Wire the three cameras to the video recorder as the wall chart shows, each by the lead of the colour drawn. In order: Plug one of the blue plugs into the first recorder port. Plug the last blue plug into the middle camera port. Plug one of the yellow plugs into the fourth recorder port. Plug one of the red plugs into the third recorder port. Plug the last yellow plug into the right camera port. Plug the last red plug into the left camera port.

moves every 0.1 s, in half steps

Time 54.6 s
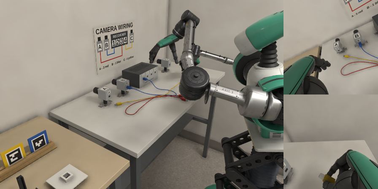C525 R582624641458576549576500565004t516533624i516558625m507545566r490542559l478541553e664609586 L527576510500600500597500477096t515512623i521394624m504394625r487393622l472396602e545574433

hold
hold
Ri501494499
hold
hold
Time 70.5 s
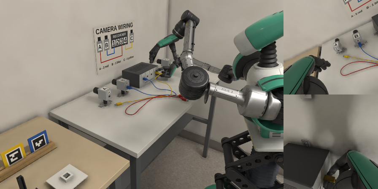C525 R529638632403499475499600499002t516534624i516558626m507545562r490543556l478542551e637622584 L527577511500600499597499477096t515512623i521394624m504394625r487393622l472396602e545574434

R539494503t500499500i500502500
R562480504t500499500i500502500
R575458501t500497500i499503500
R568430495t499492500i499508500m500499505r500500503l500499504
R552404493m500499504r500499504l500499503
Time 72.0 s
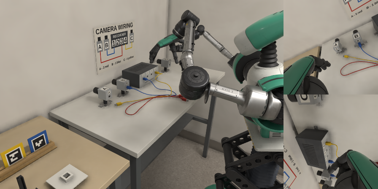C525 R551589630403499475499600499015t515526624i515568626m506543573r490540566l479538559e651605590 L527577511500600499597500477096t515512623i521394624m504394625r487393622l472396602e545574433

hold
hold
hold
B500498501
B499493502
B499485504
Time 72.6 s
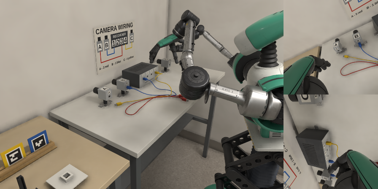C525 R551589631403499475499600500015t515526624i515568626m506544574r490540566l479538560e651605591 L527577511500600500597499477096t515512623i521394624m504394625r487393622l472396602e545574434

B498478505
B498472507
B497466509
B497460511
B497455511
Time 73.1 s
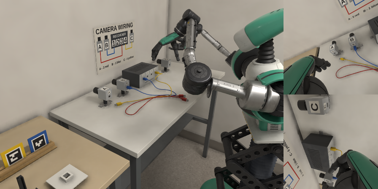C525 R551589643404498472499600499015t515526624i515568626m506544574r490540566l479538560e653605606 L531577522500600500598499479096t515512623i521394624m504394625r487393622l472396602e551574446

B497451512
B496448513
B496446514
B496445514
B496445515
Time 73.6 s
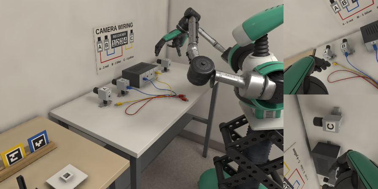C525 R550589664405498468499600499015t515526624i515568626m506544574r490540566l479538560e654605632 L536576543500600499599500484096t515512623i521394624m504394625r487393622l472396602e559574468

B496446514
B496447514
B496449513
R501498498 B496453512
B497458511
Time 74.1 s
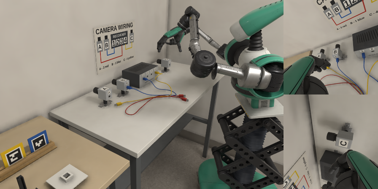C525 R549589686407498463499600499015t515526624i515568626m506544574r490540566l479538560e653605658 L540577564500600499599500489096t515512623i521394624m504394625r487393622l472396602e567574489

B497463510
B498469508
B498475506
B499482504
B499489503
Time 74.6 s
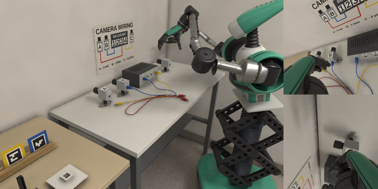C525 R547590698408498461499600499015t515526624i515568626m506544574r490540566l479538560e653605673 L542577576500600499600500492096t515512623i521394624m504394625r487393622l472396602e571574502

hold
hold
hold
hold
hold
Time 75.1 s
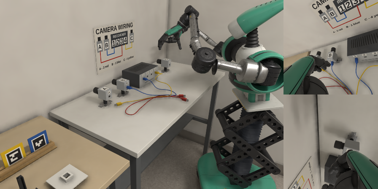C525 R547589698408498461499600499015t515526624i515568626m506544574r490540566l479538560e652605674 L542577576500600500600500492096t515512623i521394624m504394625r487393622l472396602e571574502

hold
hold
hold
hold
Li499500500m500510500r500504501
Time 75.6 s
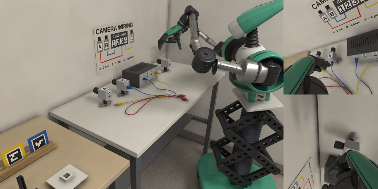C525 R547589698408498461499600499015t515526624i515568626m506544574r490540566l479538560e652605674 L542577576500600500600500492096t515512623i521394624m504394625r487393622l472396602e571574502

Li497500500m500534493r500524499l501512505
Li495500500m501555471r501558481l504543504
Li495500500m502550457r502560455l507563481
Lm502528461r503539449l506551456
Lm501508479r502511464l503523457
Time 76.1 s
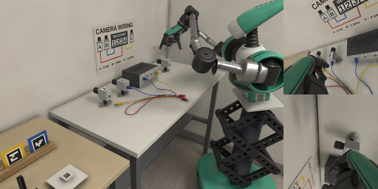C525 R547589698408498461499600499015t515526624i515568626m506544574r490540566l479538560e652605674 L542577576500600499600500492072t515512623i516395624m506455585r489459582l478459586e571574502

Lm501503492l500502474
Lm500500495r500500495l500499494
Lm500500496l501500498
Ll501500498
Lr500500499
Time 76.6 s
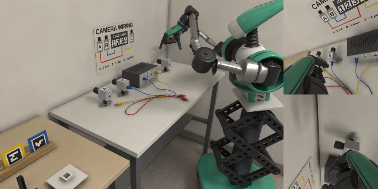C525 R547589698408498461499600499015t515526624i515568626m506544574r490540566l479538560e652605674 L542577576500600499600500492072t515512623i515395624m506456575r490460567l479461561e571574502

L503504497502504501500t500496501i500510502
L509520492506514500500t500490502i500516502e494514465
L513536485511526497500t500489501i500516501e492522435
L515552477518538495500t500487500i500512500e494536408
L518562474521546494500t500490500i500511500e499562404
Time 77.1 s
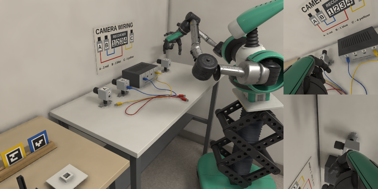C525 R547589698408498461499600499015t515526624i515568626m506544574r490540566l479538560e652605674 L545585573503600508596500471048t515498624i515414625m506456575r490460566l479461560e570579491

L521568471524552490500t500489500i500512500e507584406
L521568473525556487500t500488500i500512500
L518570474524558484500t500489500i500512500
L518568476522558483500t500490500i500505500
L516570475520558481500t500491500i500506500
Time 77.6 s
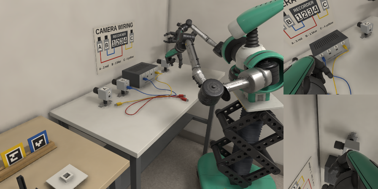C525 R547589698408498461499600499015t515526624i515568626m506544574r490540566l479538560e652605674 L551603567523595522570500428025t515482625i515429626m506457574r490460566l479461560e574601471

L515572477519558478500t500490500i500504500
L515574479515558477500t500499499i500505499
L514576481513558477500t501489497i502514496m500500498r500499498l500499498
L513580483510558474500t500497500i500501500m500500499r500499500l500499500
L515582486508556473500t500493499i500505499l500500499
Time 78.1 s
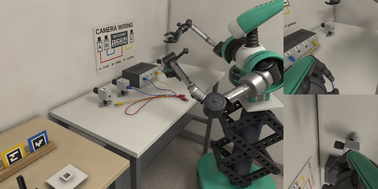C525 R547589698408498461499600499015t515526624i515568626m506544574r490540566l479538560e652605674 L555622562552584513525500403010t516472623i516438624m506457573r490459565l479460559e580616470

L516582488505552476500t501486496i501512496m500500498r500500498l500500498
L514580488501544482500t499502501i499497501m500500501r500501501l500501500
L512572489500530487500t499505502i499492502l500500501
L509560490500516494500r500500502
L506542493
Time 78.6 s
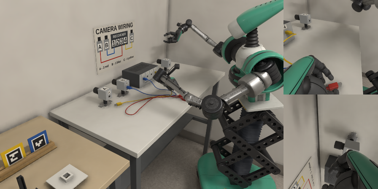C525 R547589698408498461499600499015t515526624i515568626m506544574r490540566l479538560e652605674 L558638559564577499497500400011t515472624i515435625m506456574r490460566l479461559e581623477

L505526497
L502512499
hold
hold
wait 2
L501502502498496499500
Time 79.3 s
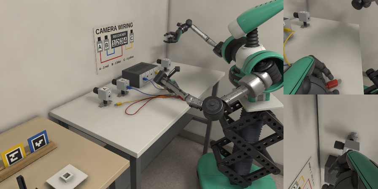C525 R547589698408498461499600499015t515526624i515568626m506544574r490540566l479538560e652605674 L559642558564577498497500400013t515474625i515434625m506456574r490460566l478461559e582624477

L503504505498494499500
L505506506501492498500
L505506506501490498500
L504508507500490500500
L503508505
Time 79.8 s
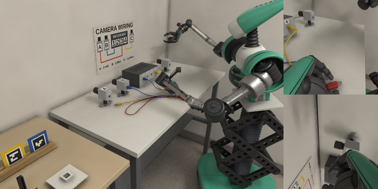C525 R547589698408498461499600499015t515526624i515568626m506544574r490540566l479538560e652605674 L560644560564577503504500400013t515474625i515434625m506456574r490460566l478461559e583626476

L501510504
L501512502
L502510501
L501508498
L501508498
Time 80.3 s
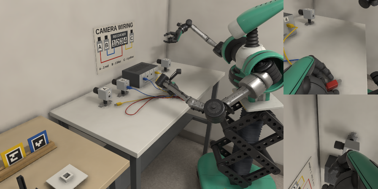C525 R547589698408498461499600499015t515526624i515568626m506544574r490540566l479538560e652605674 L560646561564576503505500400013t515474625i515434625m506456574r490460566l478461559e584627476

L500508500
L500508500t500496500i500503500
L500500500t499495499i500503499
Lt500490498i501508498m500500498r500500497l500500498
Lt500486496i502512496m500500497l501500497
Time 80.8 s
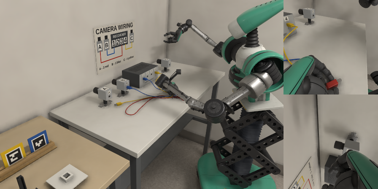C525 R547589698408498461499600499015t515526624i515568626m506544574r490540566l479538560e653605674 L560647561564576503505500400004t516467624i516439624m506456573r490460565l478461558e584627476

Li501510497m500500497r500500497
Lm500500497r500500497l501499497
Lm500500497r500500497
Lt500496499i501504499m500500497r500500497l500500498
Lt500499500i500501500m500500497r500500497l500500498
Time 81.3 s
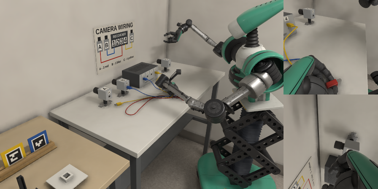C525 R547589698408498461499600499015t515526624i515568626m506544574r490540566l479538560e652605674 L560647561564577503505500400002t516465623i516440624m506456569r490460561l479460555e584627476

L500496500m500500497
L500488500i500502500r500499498l500499499
L500476500
L500456500t500497499r499498499
L500444500i500503499r499499500
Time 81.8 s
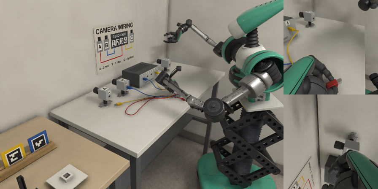C525 R547589698408498461499600499015t515526624i515568626m506544574r490540566l479538560e652605674 L560640561564577503505500400003t516466623i516439625m507456566r490458558l479459553e583626476

L500458500
L502482501
hold
hold
hold
hold
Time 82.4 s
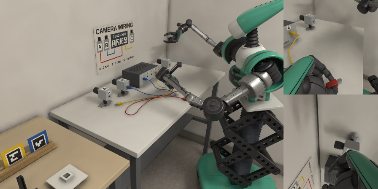C525 R547589698408498461499600499015t515526624i515568626m506544574r490540566l479538560e652605674 L560637561564577503505500400003t515466623i516440624m507456566r490458559l478459553e582624476

L504488501498492491500t500496499i500504499
L509478505495482482500t500495499m500499499l500500499
L512470508492472472500i501505499r500499499
L512468510490466464500m500499498
L511470514490460457500
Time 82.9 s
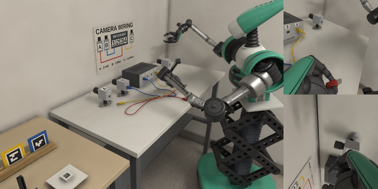C525 R547589698408498461499600499015t515526624i515568626m506544574r490540566l479538560e652605674 L562631563576564511521492403003t515466624i516440625m507455565r490458558l478459552e583625474

L508474517488456455500t501495499r500500499
L505478518487454452500l500499499e514508475
L503482518487454452500
L501488519487456452500
L498490520487456452500
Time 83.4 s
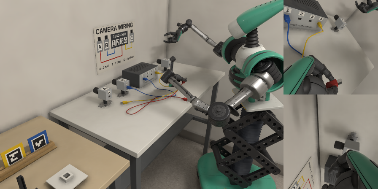C525 R547589698408498461499600499015t515526624i515568626m506544574r490540566l479538560e652605674 L564624568586532539549466420003t515465624i516440625m507455564r490458557l478458552e587628468

L495492524487454452500
L493496525487454452500
L490498528487454452500
L489500530487456452500
L486502531486456454500
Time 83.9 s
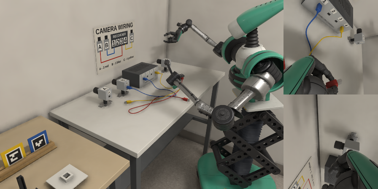C525 R547589698408498461499600499015t515526624i515568626m506544574r490540566l479538560e652605674 L561622577572505569555435447003t515465624i516440625m507455564r490458557l478458552e590629464

L481502534486454454500
L478506539487454452500e491490503
L474508545487454452500t501493498i501507498
L466512550487454452500
L458516556487454452500t501492498i501508498m500500499r500499499
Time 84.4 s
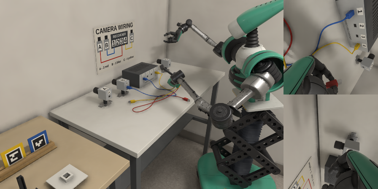C525 R547589698408498461499600499015t515526624i515568626m506544574r490540566l479538560e652605674 L553624588538491592538410476002t515465624i516440625m507455564r490458557l478458551e588628467

L445522565487456452500t501490497i501510497
L435526572486458456500t501488496i501512496
L428530574489466467500t501486495i502514495
L427532570492478479500t502485495i503515495
L435528556495488488500
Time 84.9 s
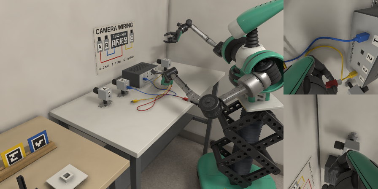C525 R547589698408498461499600499015t515526624i515568626m506544574r490540566l479538560e652605674 L536631607505493600511401493001t515464623i516441625m507455563r490457556l478458551e581625486

L448522543
L464516529t502485495
L475510520
L487506509
Lt502490497i501511496r500500499l501500499
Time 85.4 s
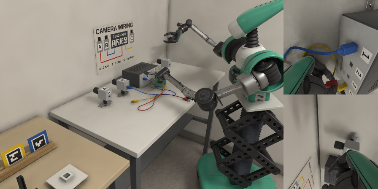C525 R547589698408498461499600499015t515526624i515568626m506544574r490540566l479538560e652605674 L527635614503494600509401494001t514464623i517441625m507455563r490457556l478458551e579623498

Lt502494499i500507498
Ll501500500
hold
L500498500497500491500t501493498r500500501l500500501
L498498499495498482500
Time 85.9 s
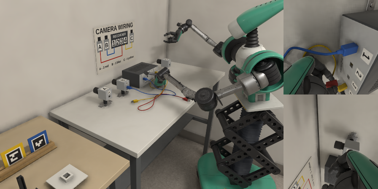C525 R547589698408498461499600499015t515526624i515568626m506544574r490540566l479538560e652605674 L526635614502495600507400495002t515465624i516440625m507455563r490457556l478458551e579623498

L498496499492498477500
L498498499492498479500e490478514
L500498500493500481500
L501500498495500488500
L501500498498500493500
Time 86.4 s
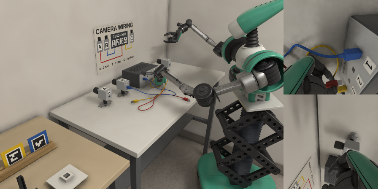C525 R547589698408498461499600499015t515526624i515568626m506544574r490540566l479538560e653605674 L526635614501501600490401501002t514465624i516440625m507455563r490457557l478458551e577619501

L500498500
hold
hold
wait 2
L492498506498500506500
L485498510499498510500
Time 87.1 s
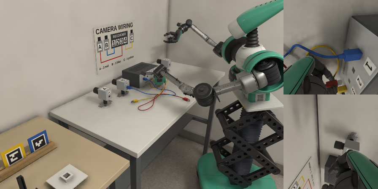C525 R547589698408498461499600499015t515526624i515568626m506544574r490540566l479538560e652605674 L525635614501501600490400501002t514465624i516440625m507455563r490457557l478458551e577618502

L484498512500498508500
L489500507
L490500505
L492500506
L492498506
